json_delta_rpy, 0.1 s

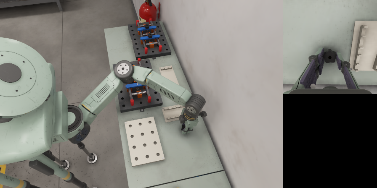R 776 -62 25, 0 -1 -100, 0 100 -1, 32. Base. Camera 462 -431 1006, 11 54 -84, 98 -20 0

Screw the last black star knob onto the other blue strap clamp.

{"arm": {"position": {"x": 0.0, "y": 0.0, "z": 3.5}, "grip": 0.00}}
